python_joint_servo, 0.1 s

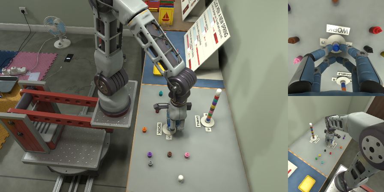R joints 34 2 128 0 49 -134, 624 -206 36, 0 0 -100, -17 99 0, 14, tips 18 -14 146, 18 15 146, -18 7 144, -18 -7 143. Torso joints 180. Camera 545 -725 771, -6 67 -74, 100 9 0
arm.servo_j([0.591, 0.038, 2.240, -0.004, 0.862, -2.330])
arm.gripper.move(0.014)
arm.move_thumb(0.018, -0.014, 0.146)
arm.move_index(0.018, 0.015, 0.146)
arm.move_middle(-0.018, 0.007, 0.144)
arm.move_ring(-0.018, -0.007, 0.143)
torso.move(0.180)

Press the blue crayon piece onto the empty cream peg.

arm.servo_j([0.591, 0.031, 2.235, -0.003, 0.873, -2.331])
arm.move_thumb(0.018, -0.015, 0.146)
arm.move_index(0.018, 0.016, 0.146)
arm.move_middle(-0.018, 0.007, 0.143)
